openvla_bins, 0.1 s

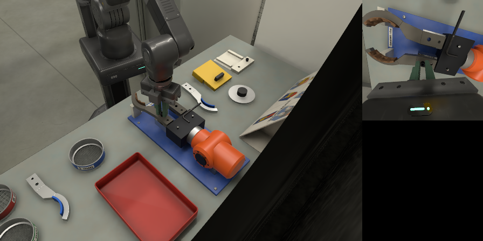R -61 -28 837, -2 65 76, 90 34 -28, 12. Base. Camera 723, 2 -65 -76

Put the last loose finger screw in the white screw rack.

128 128 127 129 102 95 21 128 128 128
